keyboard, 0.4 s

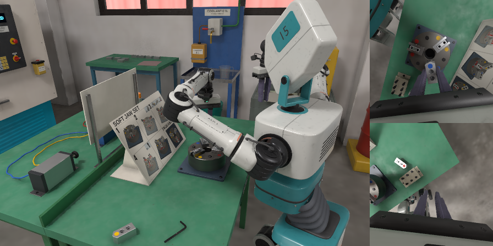R 385 470 1270, 0 100 0, 90 0 43, 24. L 78 550 1084, 0 100 0, -99 0 -15, 31. Base. Camera 697, -1 42 91, 100 2 0

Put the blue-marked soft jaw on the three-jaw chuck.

L> f22 x30
